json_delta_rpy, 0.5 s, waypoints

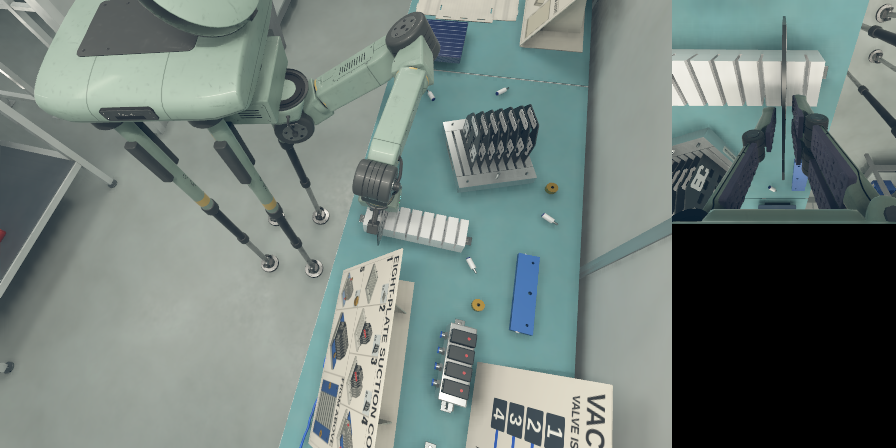R 483 -246 143, 5 25 -97, -98 20 0, 16. Base. Camera 501 -627 947, -15 37 -91, 99 8 -13

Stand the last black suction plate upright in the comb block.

{"arm": {"position": {"x": -0.2, "y": -0.6, "z": -12.3}, "rotation": {"roll": -0.4, "pitch": -0.1, "yaw": 0.1}}, "base": {"forward": -0.1, "left": -0.1, "turn_left": 0.0}}
